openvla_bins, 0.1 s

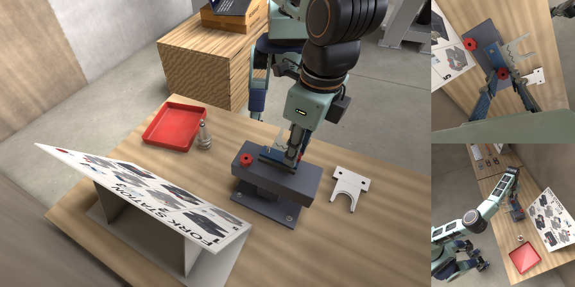R 175 20 488, 6 64 76, 65 -60 46, 30. Camera 579, -7 -65 -76

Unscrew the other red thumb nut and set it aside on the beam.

128 128 128 126 102 98 38
